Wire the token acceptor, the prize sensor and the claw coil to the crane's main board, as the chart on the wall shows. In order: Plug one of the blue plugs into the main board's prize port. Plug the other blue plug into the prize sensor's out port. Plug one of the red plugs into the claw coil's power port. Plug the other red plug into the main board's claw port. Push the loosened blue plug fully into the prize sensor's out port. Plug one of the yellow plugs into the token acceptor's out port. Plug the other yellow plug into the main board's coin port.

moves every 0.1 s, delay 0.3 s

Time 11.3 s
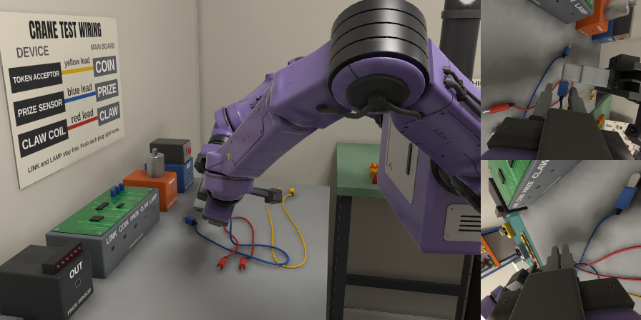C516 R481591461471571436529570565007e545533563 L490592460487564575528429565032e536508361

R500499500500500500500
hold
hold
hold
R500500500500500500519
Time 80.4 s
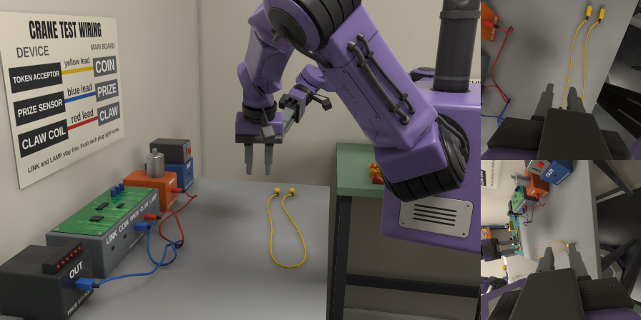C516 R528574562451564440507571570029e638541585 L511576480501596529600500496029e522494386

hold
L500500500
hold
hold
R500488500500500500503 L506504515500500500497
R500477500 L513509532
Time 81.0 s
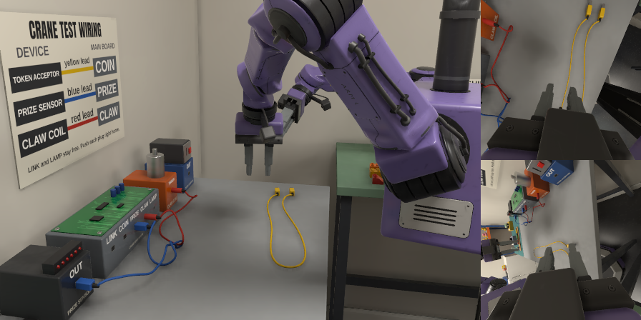C516 R527574562451564440507571570029e637540585 L511576479501596529600500496029e522494385

R500469500 L520514549
R501472501 L523516557
R501481500 L524517561
L525517561e503505566
R500497499 L525518561e505510564
L525518562e507514563
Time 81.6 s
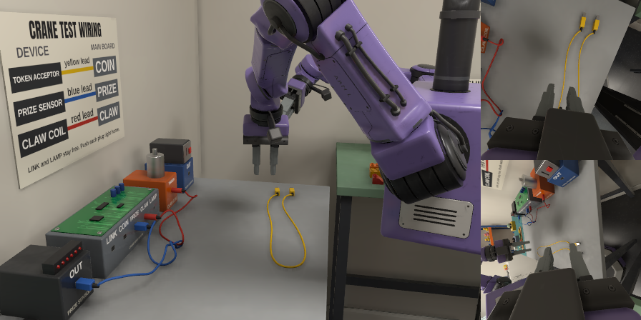C516 R527565562451564441507571570032e637539585 L516580492501596529600500496026e522492401

L525518562e511516562
L525518562e513520560
L525519561e515525557
L523522558
L519524548
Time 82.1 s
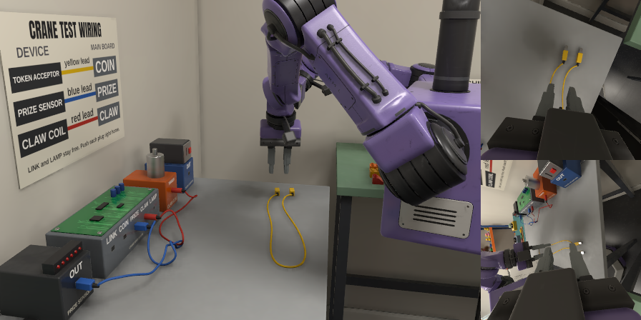C516 R527563562451564441507571570032e637538585 L526587519501596528600500496026e524495429

L514525535e508526533
L508518519e502518518
hold
L500502502501499500500
hold
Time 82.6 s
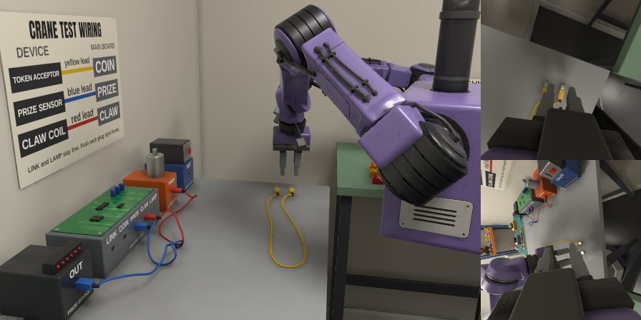C516 R527563562451564440507571570032e637538585 L535597541501596528600500496026e530507450

R500499500
hold
hold
hold
R500499499
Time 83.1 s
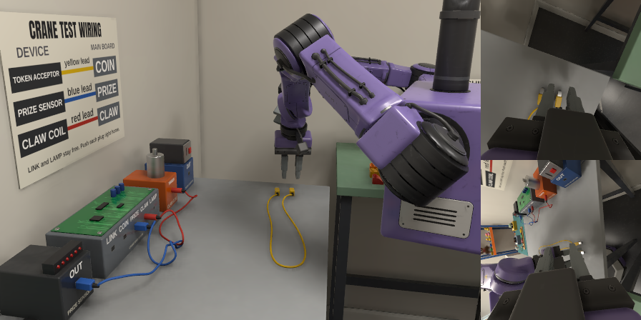C516 R527563562451564440507571570032e637538585 L536599543501596529600500497026e530509452

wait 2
L501511499e497506502
L501521499500499500500e494512504
L502527499e492516506
L501522500e493514505
L501513500e495509503
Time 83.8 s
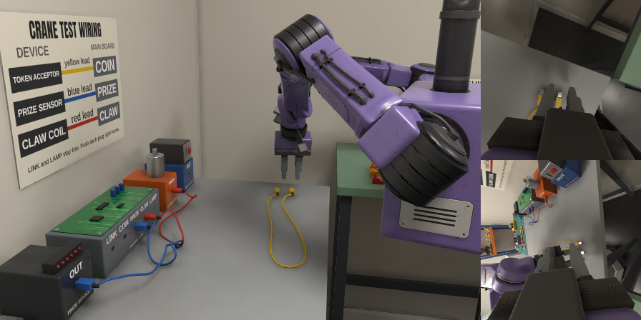C516 R527562562451564440507571570032e637538585 L536600543501596529600500497026e530510452

L500506499
hold
hold
hold
L500500500500499500474
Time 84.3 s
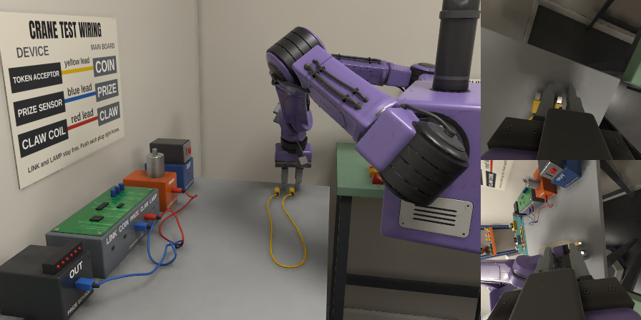C516 R527563562451564440507571570032e637538585 L536608543501596529600500498026e527515454

hold
hold
hold
L500497500501500500500
L496486499502495499500
L490474499504489498500
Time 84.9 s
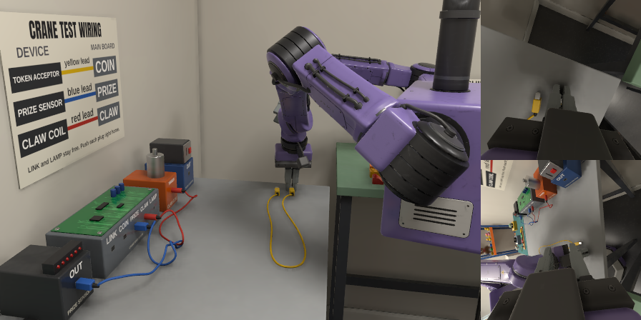C516 R527563562451564440507571570032e637538585 L536608543501596529600500499007e527515454

L479471497508477496500
R499500498 L469476496511467493500
R495506494 L463484494514460490500
R490512488 L460488494516458488500
R485520482 L460490494518458486500
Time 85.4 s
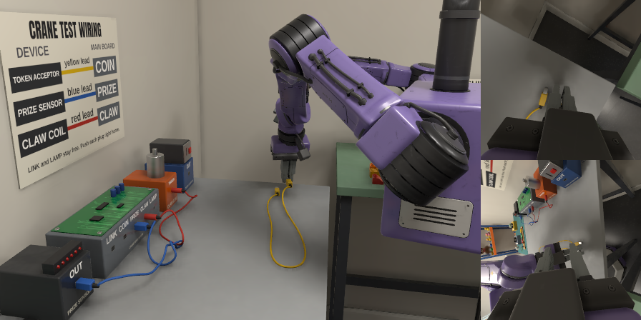C516 R527563562451564440507571570032e637538585 L532601543498594535599497515007e528510451

R481525477 L459490494519459485500
R479528474 L460490494519460483500
R478529473 L460489494520462482500
R478529473 L460489494521463480500
R478529474 L461490494521465479500
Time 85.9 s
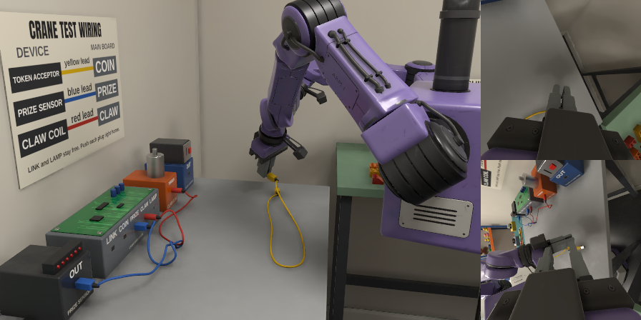C516 R523568556452564440507571570032e633536585 L517596540489585551574472561007e532500445

R478529473 L466491494519470481500
R478529474 L472493495516477484500
R479528475e470499499 L483495497510486490500
R481525478e473502499 L492498499505493495500
R485520482e479503499
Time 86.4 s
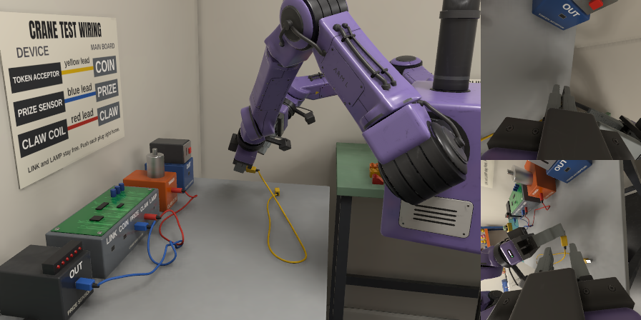C516 R513582544452564440507571570032e623533586 L499591538480571568518435573007e531497441

R489514486e484503499
R494508492
R497504496
hold
hold
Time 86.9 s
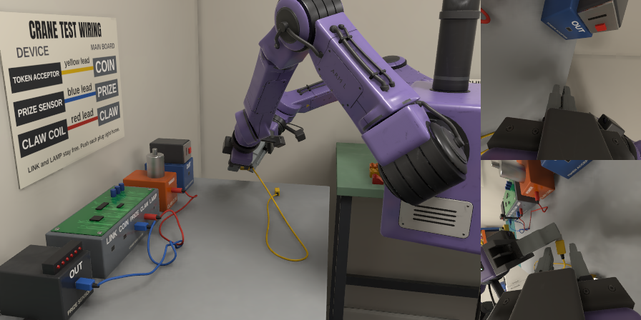C516 R506591535452564440507571570032e612533585 L496590537478567570507429570007e529498439

hold
R500500500500500500467
hold
hold
hold
hold
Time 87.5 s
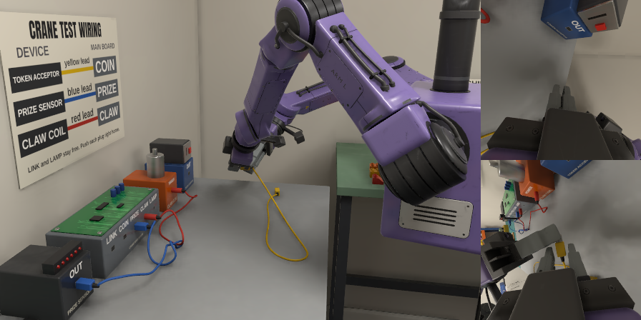C516 R505592535451564440507571570028e611533585 L496590537478567570507429570007e529498439

hold
L500500500500500500519
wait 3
L502494493
L504484482499501501500
R494500502507501499500 L502476466493504503500
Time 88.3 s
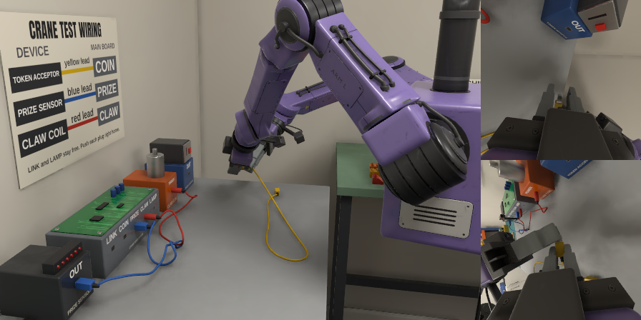C516 R505592535451564440507571570015e611533585 L496590537478567570507429570026e529498439

R483500506518502497500 L495474451483509506500
R470500510531504495500 L486478440473515509500e496482454
R460500515541505493500 L478483434465520510500e488491456
R454503519547506493500 L473487433461524510500
R450507522547506493500 L471488433460526508500
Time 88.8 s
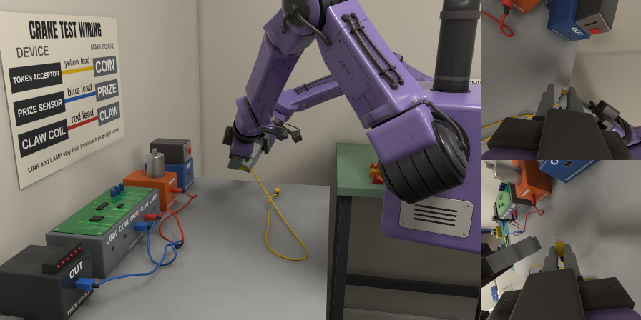C516 R502592536452571448509563577015e608530584 L496583526479574564515437577026e531491431

R453514518539505495500 L474488438463525505500
R461521511525503497500e448495450 L478489447468522502500
R474521505 L484492462476516501500
R487515502504501500500
L497498493
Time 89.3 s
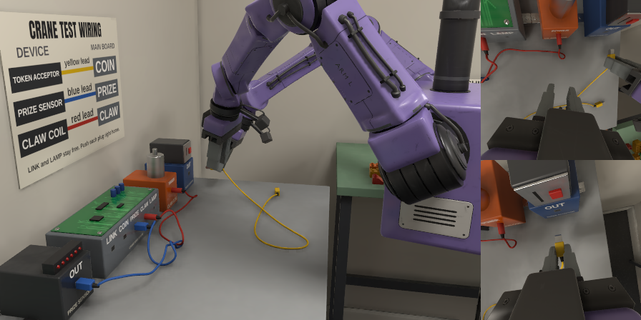C516 R483595543458591502518506598015e582507559 L486578498484596525549486586026e526490416

L500499498498501500500
hold
hold
hold
hold
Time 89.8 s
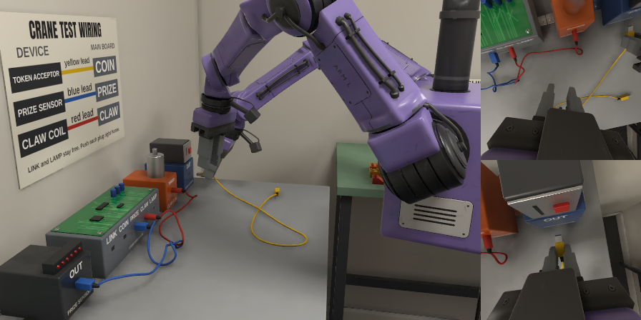C516 R478600544459591508520500598015e573509552 L483576491486598511559500581026e525491415

hold
R501500500
hold
R501500501
hold
hold
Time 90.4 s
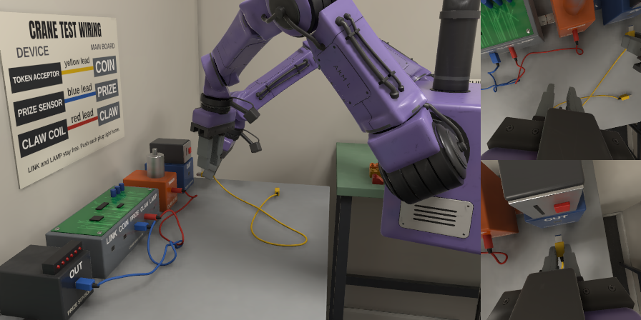C516 R478600544459591508520500598015e573509552 L483576491486598511559500581026e524491415

R500500500
R499500500
R495500502
R491500505
R488500505
R487500504
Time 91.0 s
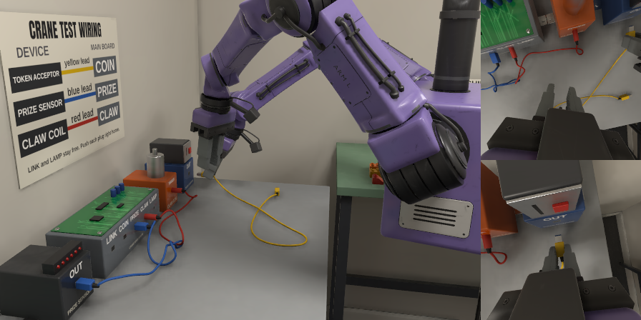C516 R478600544459591508520500598015e573509553 L483576491486598510559500581026e524491415

R489499503
R491500502
R493499502500500501500
R493500502
R492500502
